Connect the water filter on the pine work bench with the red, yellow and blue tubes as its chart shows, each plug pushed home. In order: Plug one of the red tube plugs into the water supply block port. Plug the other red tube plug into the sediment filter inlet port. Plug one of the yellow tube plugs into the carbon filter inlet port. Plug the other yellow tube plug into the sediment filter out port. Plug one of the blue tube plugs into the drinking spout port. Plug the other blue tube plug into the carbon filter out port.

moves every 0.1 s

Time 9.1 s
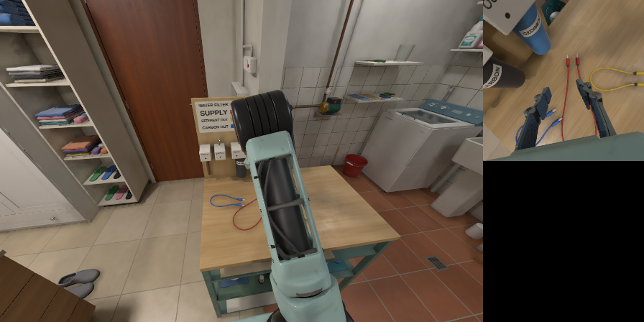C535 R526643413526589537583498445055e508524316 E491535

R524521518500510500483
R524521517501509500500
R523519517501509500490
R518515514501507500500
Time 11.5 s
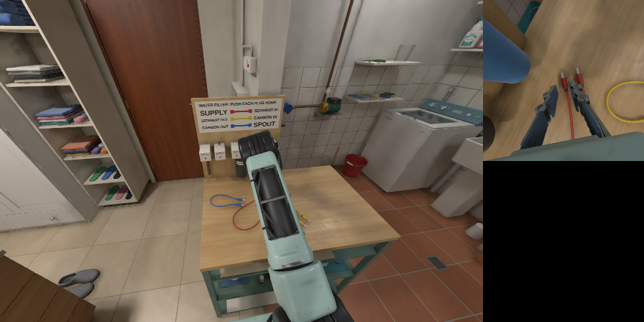C535 R542672430532589532572499431029e511553340 E491535

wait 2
R501501501
R502503501
R503504501
R503505501500501500500
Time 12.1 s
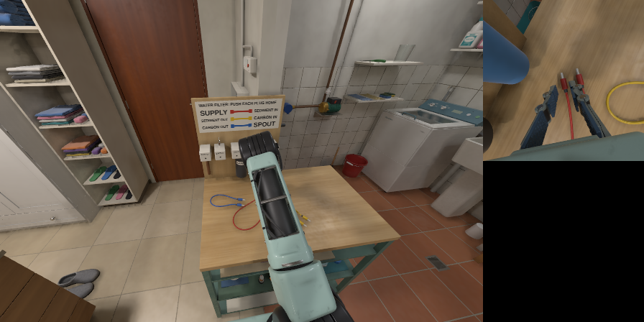C535 R543673431532589532572499431029e511554340 E491535

R503505501
R503505501
R502504502
R502505502
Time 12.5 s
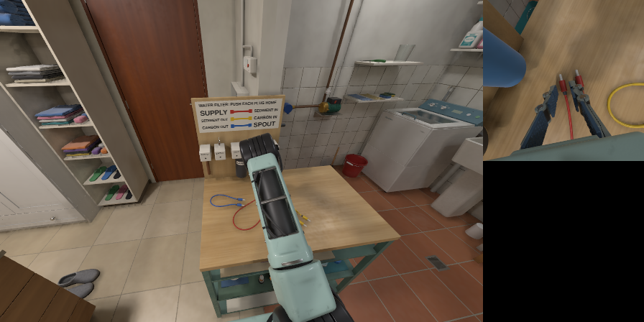C535 R544675431532589532572499430029e511556341 E491535

R502505502
R501504501
R500503500
R500502499
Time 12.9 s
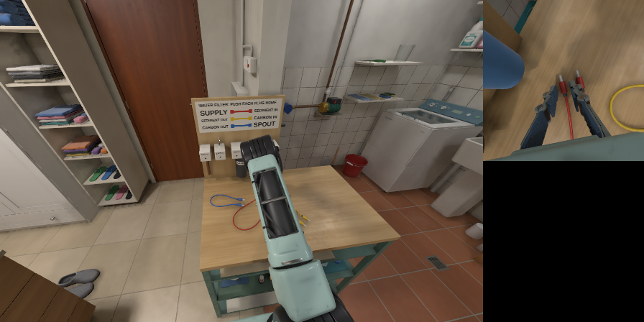C535 R545677432532589532572499430029e512558342 E491535

hold
hold
hold
hold
R499500501499500500490
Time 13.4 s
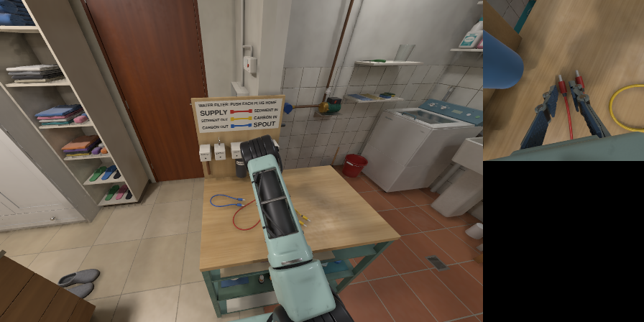C535 R545677432532589532572499430029e512558342 E491535

R499500501499500500471
hold
hold
hold
